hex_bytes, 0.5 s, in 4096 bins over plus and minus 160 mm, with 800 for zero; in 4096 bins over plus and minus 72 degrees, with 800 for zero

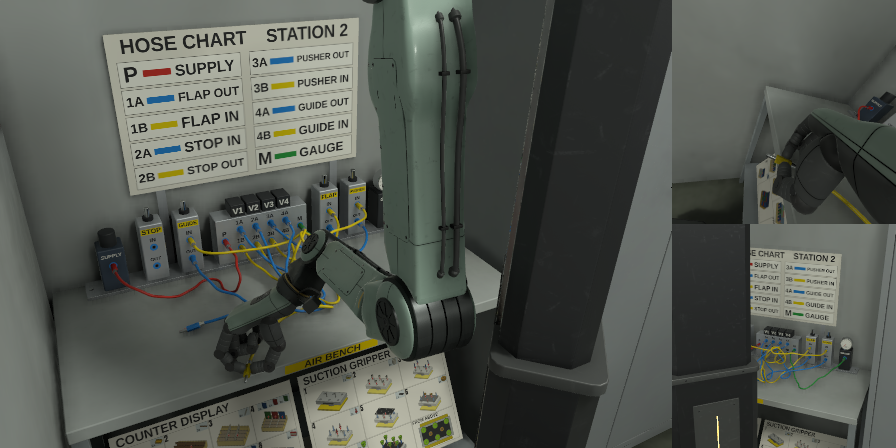R -156 721 809, -7 97 -24, -100 -6 7, 0, tips 22 44 128, 25 68 130, 8 53 76, -13 50 68. Base. Camera 733, 0 46 89, 100 0 0

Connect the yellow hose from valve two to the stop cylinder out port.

6D2AB258484081D91BFFF80583D7DA80B7C47D180080C7F78008187F9800800800
